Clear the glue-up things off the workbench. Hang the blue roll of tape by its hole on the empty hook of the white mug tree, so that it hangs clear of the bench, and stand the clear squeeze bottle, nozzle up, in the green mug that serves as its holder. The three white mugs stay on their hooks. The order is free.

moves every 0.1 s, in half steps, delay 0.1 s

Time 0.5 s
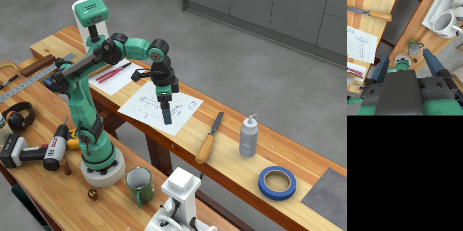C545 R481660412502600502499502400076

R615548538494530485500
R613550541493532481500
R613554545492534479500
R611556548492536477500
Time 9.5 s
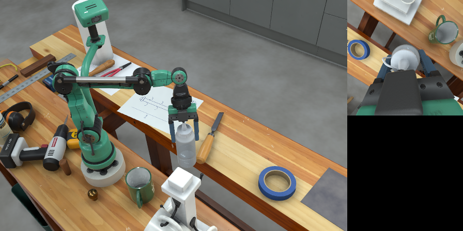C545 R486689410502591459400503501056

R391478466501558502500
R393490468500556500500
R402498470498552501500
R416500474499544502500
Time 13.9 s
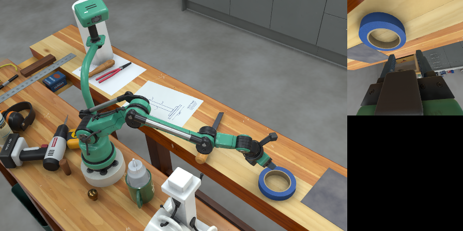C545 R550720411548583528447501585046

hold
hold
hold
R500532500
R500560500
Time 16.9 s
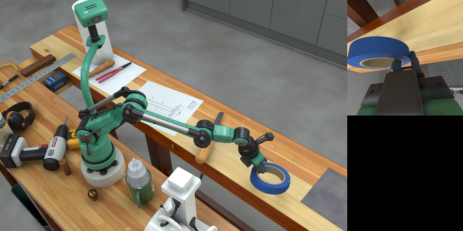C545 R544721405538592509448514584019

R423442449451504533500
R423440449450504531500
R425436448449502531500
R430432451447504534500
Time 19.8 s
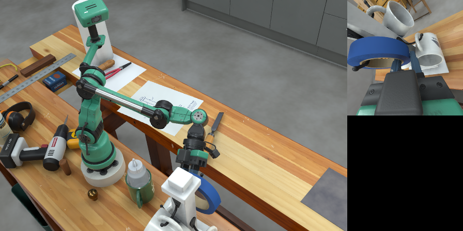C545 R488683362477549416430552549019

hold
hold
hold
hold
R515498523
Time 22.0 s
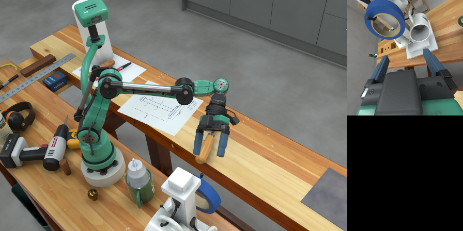C545 R504680388477549416430552549076

done
